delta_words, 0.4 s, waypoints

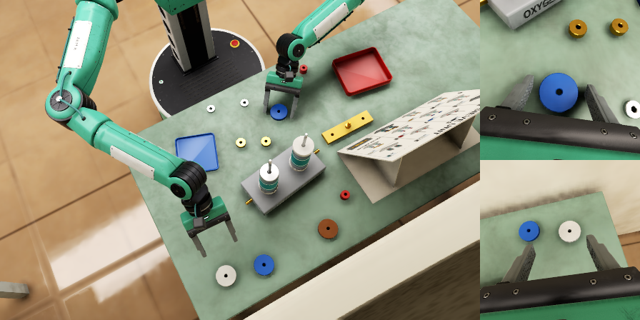R -103 1024 160, 29 74 -60, -90 0 -44, 78. L 75 1139 605, -17 74 -65, -97 0 25, 78. Base. Camera 1155, -4 93 36, 100 5 0

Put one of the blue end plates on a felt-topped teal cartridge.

R right 7 down 81 near 68 cw 3 L right 0 tipaway 0 B500500500
